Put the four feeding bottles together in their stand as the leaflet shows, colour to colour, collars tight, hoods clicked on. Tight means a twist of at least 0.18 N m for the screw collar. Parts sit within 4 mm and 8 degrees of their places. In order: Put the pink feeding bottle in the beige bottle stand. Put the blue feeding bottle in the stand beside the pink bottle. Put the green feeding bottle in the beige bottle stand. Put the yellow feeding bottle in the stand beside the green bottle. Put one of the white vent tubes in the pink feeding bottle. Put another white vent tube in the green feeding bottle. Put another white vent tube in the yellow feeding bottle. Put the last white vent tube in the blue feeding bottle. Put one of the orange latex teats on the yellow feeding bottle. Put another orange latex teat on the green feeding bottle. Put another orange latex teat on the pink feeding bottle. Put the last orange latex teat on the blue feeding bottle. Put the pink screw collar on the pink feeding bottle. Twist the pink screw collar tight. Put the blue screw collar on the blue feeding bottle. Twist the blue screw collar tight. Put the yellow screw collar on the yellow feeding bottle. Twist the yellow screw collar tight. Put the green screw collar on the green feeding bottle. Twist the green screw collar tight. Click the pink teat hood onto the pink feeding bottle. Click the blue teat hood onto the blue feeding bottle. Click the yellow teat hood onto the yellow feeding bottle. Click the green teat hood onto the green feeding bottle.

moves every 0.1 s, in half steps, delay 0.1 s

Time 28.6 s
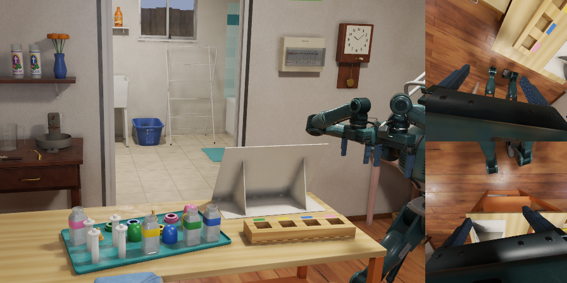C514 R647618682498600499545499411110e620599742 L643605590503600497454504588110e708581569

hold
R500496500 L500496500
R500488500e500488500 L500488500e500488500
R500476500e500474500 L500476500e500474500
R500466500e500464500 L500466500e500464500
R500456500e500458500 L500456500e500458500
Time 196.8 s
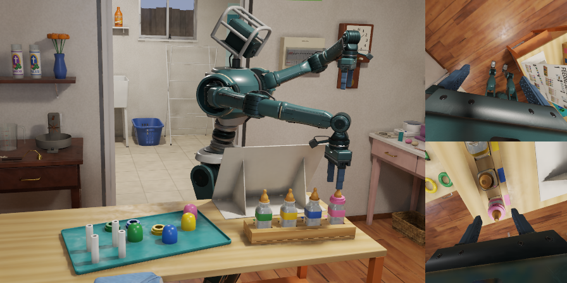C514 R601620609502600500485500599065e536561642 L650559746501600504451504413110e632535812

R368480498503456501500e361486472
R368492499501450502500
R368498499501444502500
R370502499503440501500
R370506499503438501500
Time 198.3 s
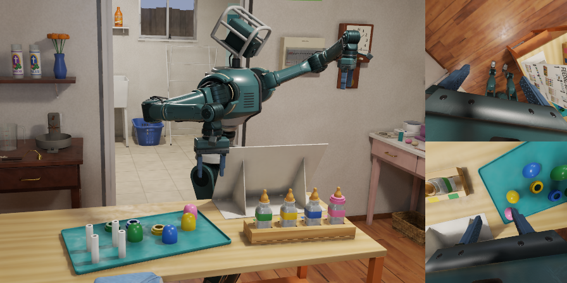C514 R498616608499600502404500471065e445574664 L650559746501600504451504413110e632535812

R368510499501440502500e462508560
R373510500501442502500e468502554
R375516499498448501500e474500547
R376530497498454501500e482502538
R386550495500460500500e488504527
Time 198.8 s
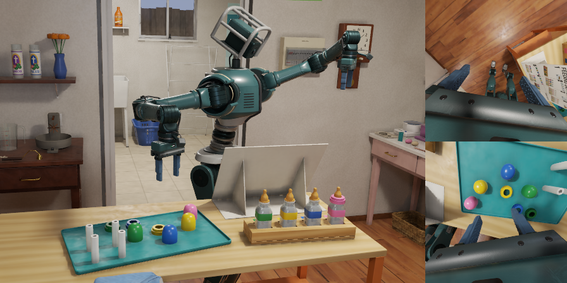C514 R463619609498600501434500425065e434576680 L650559746501600505452504413110e632535812

R397574496501468502500e495514517
R423584497499478503500e499522509
R453588499498486501500e503526503
R475578500500492500500e508526497
R491556499
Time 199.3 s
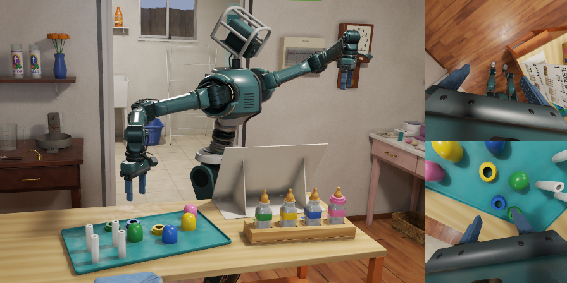C514 R439639610498600501456500410065e433580685 L650559746501600505452504413110e632535812

R497534499
hold
R502502499498500501500
hold
R500500500
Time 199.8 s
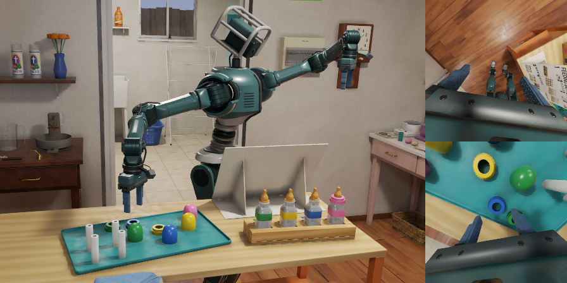C514 R437647610498600500458500409065e434583684 L650559746501600505451504413110e632535812

R499510498500492500500
R499532498500476500500
R499550498500466500500
R499556496500466500500e511522490
R501552497500476500500e511524490
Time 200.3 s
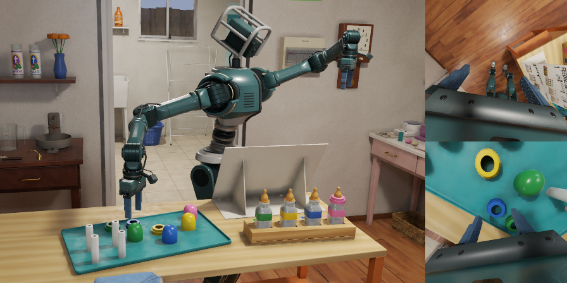C514 R437654610498600500472499404065e435584683 L650559746501600504452504413110e632535812

R502542499e511518494
R500526500500498500500e507512495
R500510500
hold
R500500500500500500476
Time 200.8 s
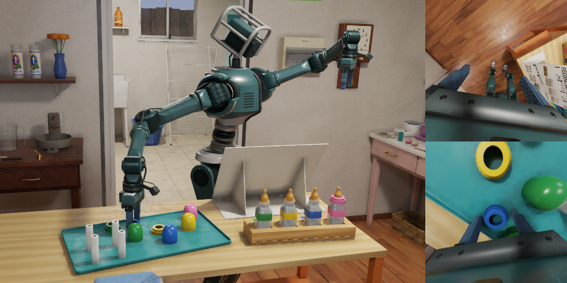C514 R437663610498600500483500402065e437589681 L650559746501600505452504413110e632535812

R498500501
hold
hold
hold
hold
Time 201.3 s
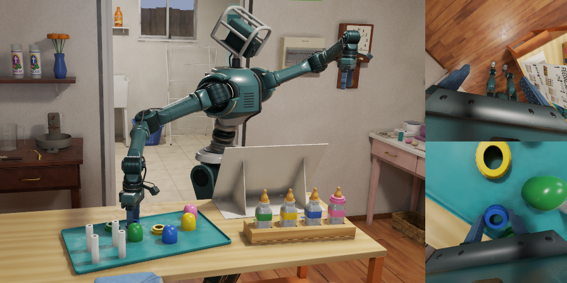C514 R437663610498600500483500402051e437589681 L650559746501600505452504413110e632535812

R503476501
R509448501500498500500
R536432500500492500500
R568428500500482500500e491476505
R596432500500472500500e497482497
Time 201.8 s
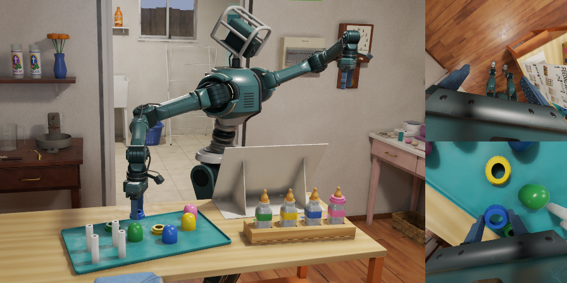C514 R443652610498600499487499401051e435584682 L650559746501600505451504413110e632535812

R611440501502464499500e503482484
R617450501502456499500e509482471
R618460499500450500500e517484462
R619466496500444500500e524486453
R623468495502440499500e531486444
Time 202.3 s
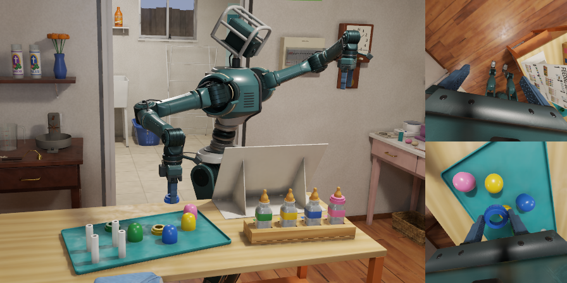C514 R473637611498600498527499404051e437579677 L650558746501600504451504413110e632535812

R625466499502438499500e536486441
R623466499499436498500e542482439
R621466500499434498500e552478435
R623464499500432500500e562476434
R625462499500432500500e570472433
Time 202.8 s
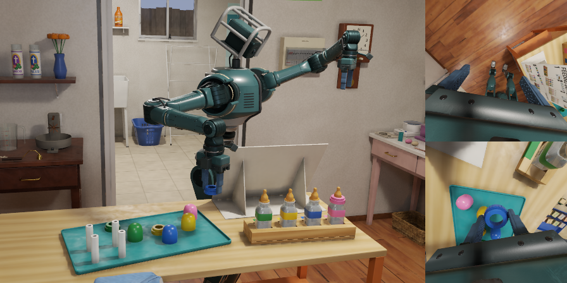C514 R506628611499600498578499438051e447574661 L650559746501600505451504413110e632535812

R622462498502432499500
R622462498502432499500
R626462496499434498500
R622468498499438498500
R623468499500440500500
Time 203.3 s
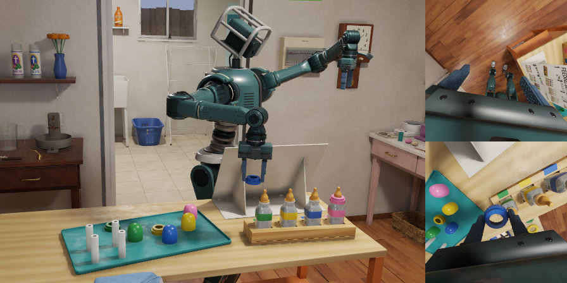C514 R538618610500600498600500498051e470565643 L650559746501600505451504413110e632535812

R623468499500442500500e609460472
R623472501499446498500
R626478498499452498500
R622494498500458500500
R604516500497468499500
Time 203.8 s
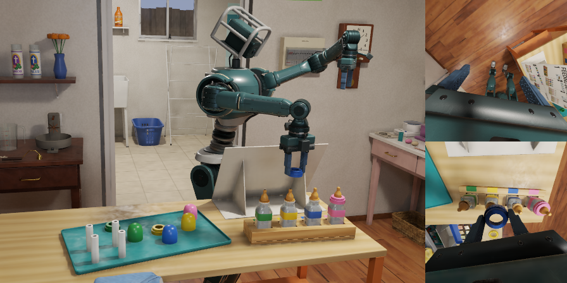C514 R572610609501600499588500547051e502556636 L650559746501600505451504413110e632535812

R580540499497478499500
R544562497499488498500
R515574499
R499564498
R497546497
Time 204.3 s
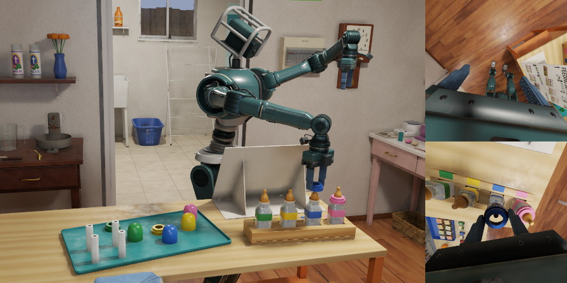C514 R586624608502600499580499560051e521560638 L650559746501600505451504413110e632535812

R499526498
hold
hold
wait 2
R498502501
R500506500
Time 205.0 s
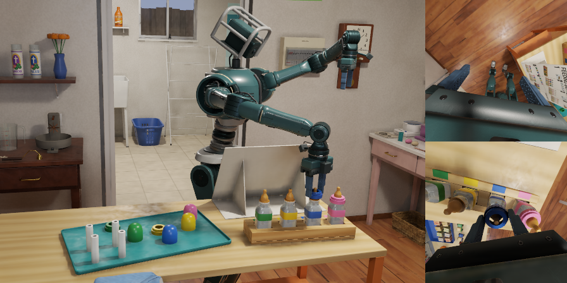C514 R586629608502600499580499560051e521563638 L650559746501600505452504413110e632535812

R500510500
R500512500
R500514500
R502514499
R502514499
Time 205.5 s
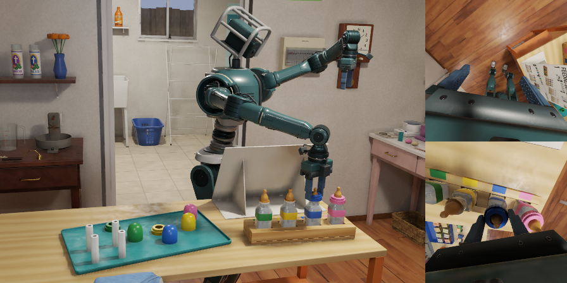C514 R586632608502600499580499559051e522564638 L650559746501600504451504413110e632535812

R500516500
R500510500
hold
R500504500
hold
R500504500500506500500
